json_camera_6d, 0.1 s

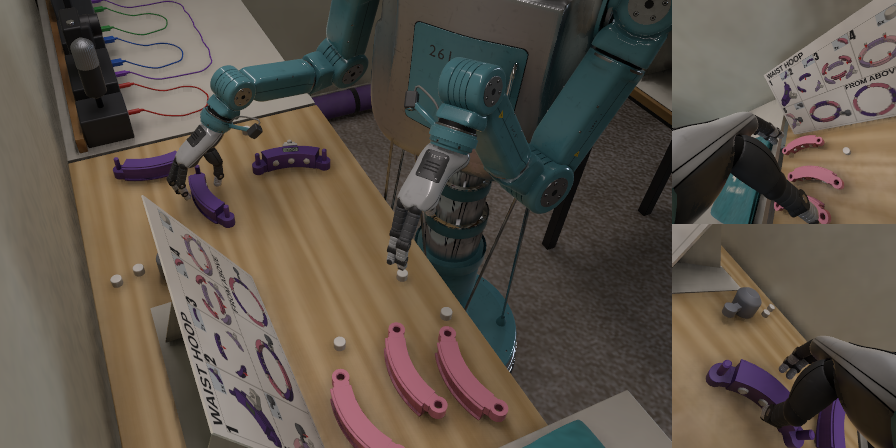R -280 -77 1276, 0 71 70, -85 37 -37, 54, tips 15 12 125, 21 81 126, 4 81 125. L 113 13 892, 0 71 70, 51 -60 61, 96, tips 15 12 123, 21 -106 124, 4 -106 125. Base. Camera 897, 0 -71 -70
{"right": {"position": [-0.280, -0.077, 1.276], "rotation": [0.524, 0.599, -0.605, -0.851, 0.370, -0.372], "gripper": 0.054, "thumb": [0.015, 0.012, 0.125], "index": [0.021, 0.081, 0.126], "middle": [0.004, 0.081, 0.125]}, "left": {"position": [0.113, 0.013, 0.892], "rotation": [-0.861, -0.360, 0.360, 0.509, -0.603, 0.615], "gripper": 0.096, "thumb": [0.015, 0.012, 0.123], "index": [0.021, -0.106, 0.124], "middle": [0.004, -0.106, 0.125]}, "base": [0.000, 0.000, 0.000]}

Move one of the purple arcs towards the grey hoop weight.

{"right": {"position": [-0.279, -0.065, 1.289], "rotation": [0.525, 0.599, -0.605, -0.851, 0.369, -0.373], "gripper": 0.054, "thumb": [0.015, 0.012, 0.125], "index": [0.021, 0.081, 0.126], "middle": [0.004, 0.081, 0.125]}, "left": {"position": [0.113, 0.013, 0.892], "rotation": [-0.861, -0.360, 0.360, 0.509, -0.603, 0.614], "gripper": 0.096, "thumb": [0.015, 0.012, 0.123], "index": [0.021, -0.106, 0.124], "middle": [0.004, -0.106, 0.125]}, "base": [0.000, 0.000, 0.000]}
